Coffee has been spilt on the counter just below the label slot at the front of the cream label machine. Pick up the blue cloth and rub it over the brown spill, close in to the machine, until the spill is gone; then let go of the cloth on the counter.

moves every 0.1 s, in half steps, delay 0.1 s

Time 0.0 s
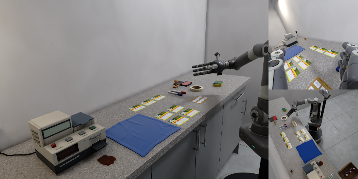C517 R615578604401507488491530595153t500408676i530590678m500590678r470590678e687538520

hold
R484500502501500499500
R462504505504498496500
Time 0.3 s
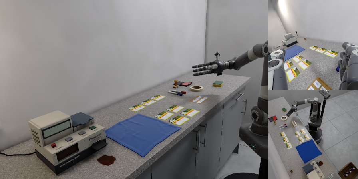C517 R615578605401507488491530595153t500408676i530590678m500590678r470590678e687538520

R434506508506496494500
R410508507510496493500
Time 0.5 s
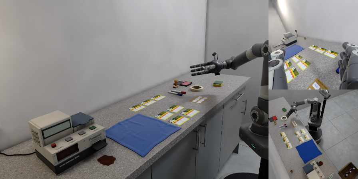C517 R609579605401509487490528595153t500408676i530590678m500590678r470590678e687538521

R398510501511498491500
R397510494508498491500
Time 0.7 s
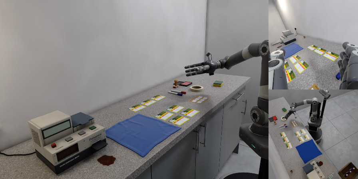C517 R599580606402513485489525596153t500408676i530590678m500590678r470590678e686538524

R398510487508498491500
R398510482511498491500
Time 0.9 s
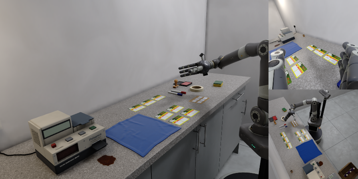C517 R587581605403516484488522597153t500408676i530590678m500590678r470590678e685538527

R399510475511498491500
R401510470510498493500
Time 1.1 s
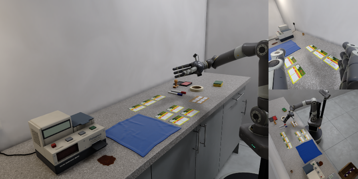C517 R579582603403519483487520597153t500408676i530590678m500590678r470590678e684539529

R402510463510500493500
R405512458510500490500
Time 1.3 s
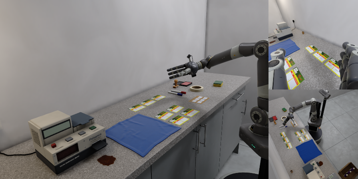C517 R565584599404524483486516598153t500408676i530590678m500590678r470590678e682539531

R407512452508498491500
R410512449510498493500
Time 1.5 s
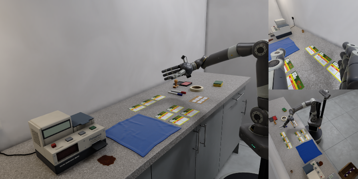C517 R555585594406528483486513598153t500408676i530590678m500590678r470590678e680539532

R413512443510498493500
R417512436510498493500
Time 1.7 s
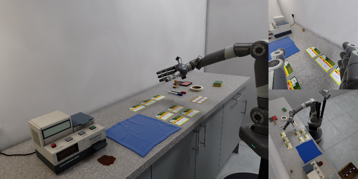C517 R545587589407531482485510598153t500408676i530590678m500590678r470590678e678539534

R420514433510498493500
R424514429510498493500
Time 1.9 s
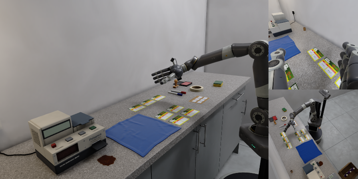C517 R536588582408534482483507598153t500408676i530590678m500590678r470590678e676540535

R428514425508498491500
R434514422508498491500
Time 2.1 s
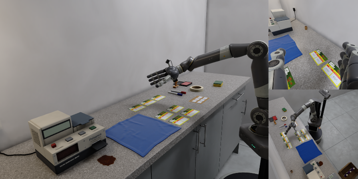C517 R527590574409537482482504598153t500408676i530590678m500590678r470590678e673540536

R437514416510498493500e477506509
R442514413508498494500
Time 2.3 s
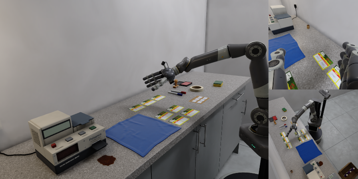C517 R520592565411541482481502598153t500408676i530590678m500590678r470590678e670541537

R448514413508498494500
R449514406510496493500
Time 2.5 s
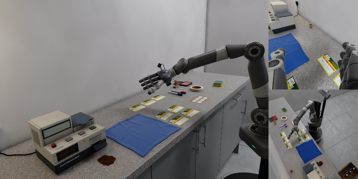C517 R514593556412543483480499598153t500408676i530590678m500590678r470590678e668542538

R455516403508496491500
R462514404507496493500
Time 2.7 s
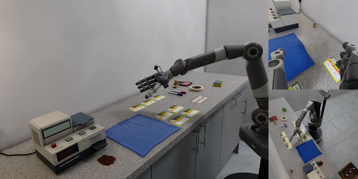C517 R510595548413546483479497598153t500408676i530590678m500590678r470590678e664542537

R467514404508498494500
R470514404508498494500
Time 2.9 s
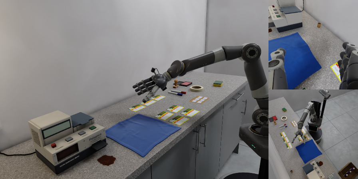C517 R505597535415550483477494597153t500408676i530590678m500590678r470590678e661543536

R477514403507498493500
R482514404507498493500
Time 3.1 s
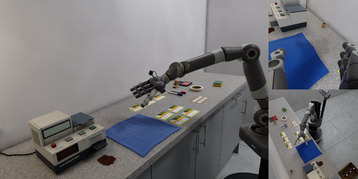C517 R501599524416552484476492597153t500408676i530590678m500590678r470590678e657544533

R486514403507496496500
R490514404507496496500
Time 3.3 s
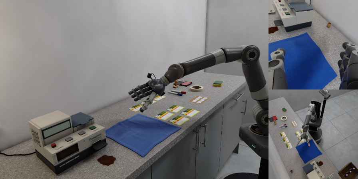C517 R500600513418555484475490596153t500408676i530590678m500590678r470590678e654544528

R496512410506498494500
R499510424506500494500
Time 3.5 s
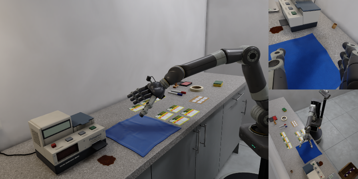C517 R499602503419557484473488596153t500408676i530590678m500590678r470590678e652545524

R501508448504500496500
R501502476
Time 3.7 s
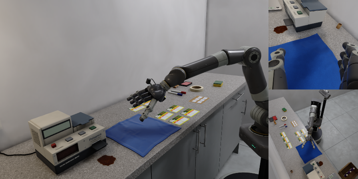C517 R499603495420559485473487595153t500408676i530590678m500590678r470590678e651545520

hold
hold
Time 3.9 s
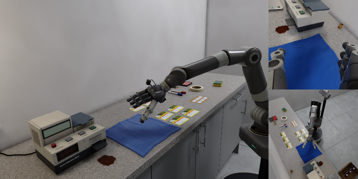C517 R499603493421559486473486595153t500408676i530590678m500590678r470590678e650546518

hold
R500516500
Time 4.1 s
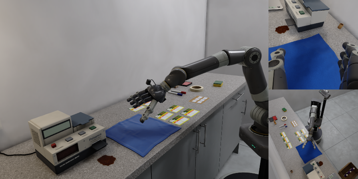C517 R499603494421559485473487595153t500408676i530590678m500590678r470590678e650546518

R501534501
R503552500
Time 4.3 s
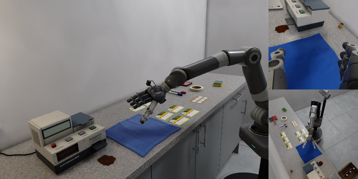C517 R499605494421559485473486595153t500408676i530590678m500590678r470590678e650546518

R504562499
R503568500
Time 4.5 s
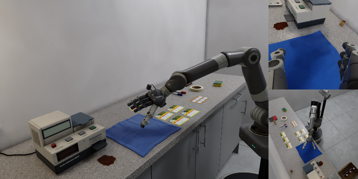C517 R499611494421559485472486595153t500408676i530590678m500590678r470590678e649546518

R503566500
R503554500
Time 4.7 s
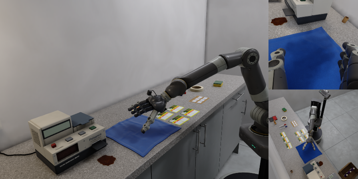C517 R499619494421559485472486595153t500408676i530590678m500590678r470590678e648547518

R501542501
R501530501
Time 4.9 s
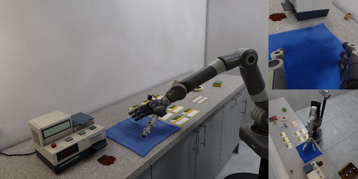C517 R500625493420559485472487595153t500408676i530590678m500590678r470590678e646548518

R500518503t500504500i500496500m500496500r500496500
R500506506501498501500t500505500i500495500m500495500r500495500
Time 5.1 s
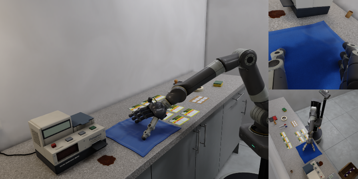C517 R500627494420559485473487595153t500408676i530590678m500590678r470590678e645548518

R497506511503498500500t500509500i500492500m500492500r500491500
R496504516504498499500t500512500i500489500m500489500r500488500
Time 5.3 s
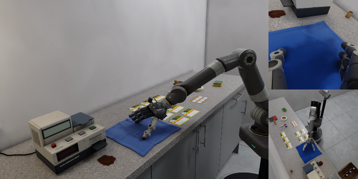C517 R500627494420558485472486595152t500410676i530586678m500586678r470587678e644548519

R496504516t500512500i500489500m500489500r500488500
R496506518504498501500t500510500i500489499m500489499r500488500
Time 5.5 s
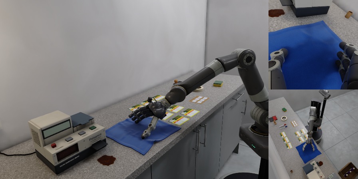C517 R499627496421559485471485595139t500416676i530579679m500579679r470580678e644548520

R497504517504496501500t500508500i500490499m500490499r500488500
R497504517506496500500t500507500i500489499m500489499r500488500
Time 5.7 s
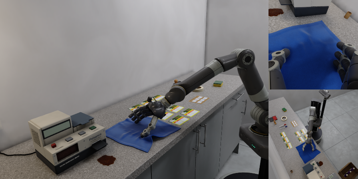C517 R499627497420558485470484594128t500421676i530572678m500572678r470573678e644548522

R496506518506498500500t500508500i500488500m500488500r500488500
R496506516506498500500t500509500i500487500m500487500r500488500
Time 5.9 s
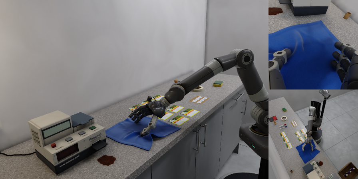C517 R499627499420558484469483594118t500424676i530565678m500565678r470566678e644548523

R496506516507496501500t500510500i500487500m500487500r500488500
R497506517508496500500t500511500i500487500m500487500r500488500
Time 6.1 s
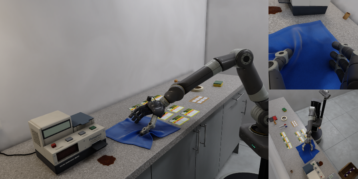C517 R498627501420558485469482593106t500428676i530558678m500558678r470559678e644549524

R497506517508496500500t500511500i500487500m500487500r500488500
R496506516510494501500t500512500i500488500m500488500r500488500
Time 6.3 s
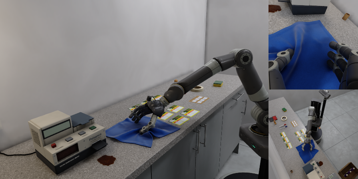C517 R498627502420559485467480592094t500433675i530550678m500550678r470552678e643549526

R496506518510494501500t500512500i500488500m500488500r500488500
R496508518510494501500t500513500i500488500m500488500r500488500
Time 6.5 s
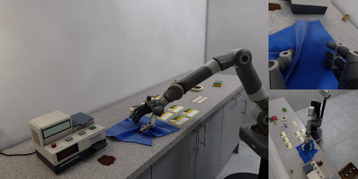C517 R498627504420558484465477591081t500439675i530543678m500543678r470546678e643549527

R496508516513494501500t500512500i500488500m500488500r500488500
R496508516514492503500t500513500i500488500m500488500r500488500
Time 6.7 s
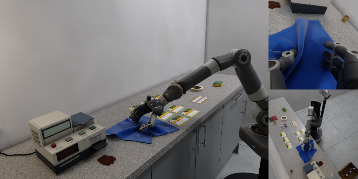C517 R497627505420558484463474589068t500445675i530536678m500536678r470539678e643549529

R497508517516492501500t500512500i500489500m500489500r500488500
R497508517516490501500t500512500i500489500m500489500r500488500
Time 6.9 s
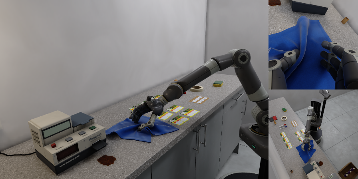C517 R497627506420558484461470587054t500452675i530529678m500529678r470532678e643549530

R496508513517488503500t500511501i500489500m500489500r500488500
R497508514520488503500t500511501i500488500m500488500r500488500
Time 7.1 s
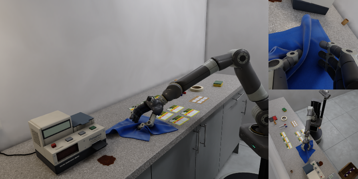C517 R497627507420559484459467585044t500458675i530525678m500525678r470527678e643549531

R499508510520488503500t500511501i500495500m500495500r500489500
R500508506t500511501i500495500m500495500r500495500
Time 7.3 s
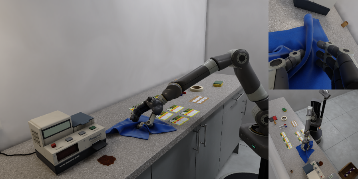C517 R497627509420559484454459579027t500466675i530516678m500516678r470518678e642550532

R499508504506498500500t500511500r500496499
Rt500512500
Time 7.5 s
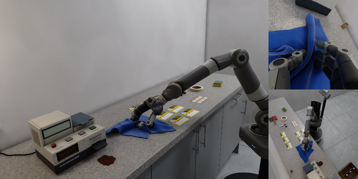C517 R497627509420559485453457577021t500471676i530515678m500515678r470515679e642550533

Rt500503500
Rt500509496i500493498m500493498r500492498
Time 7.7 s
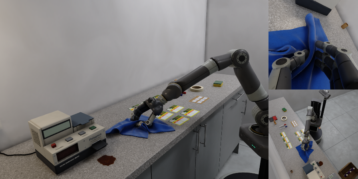C517 R496627509420559485453456576012t500479676i530513678m500513678r470515678e642550532

Rt500518492i500487496m500487496r500485496
Rt500525488i500484494m500484494r500482494
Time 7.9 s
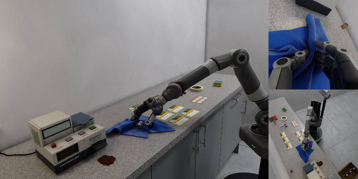C517 R496627509420559485453455576007t500481675i530511677m500511677r470514678e642550532

hold
R501508499t500521490i500492497m500484494r500485494
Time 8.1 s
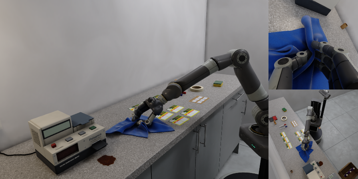C517 R496627510420558486453455576002t500486673i530501674m500511678r470508677e642550532

hold
Rm500481493
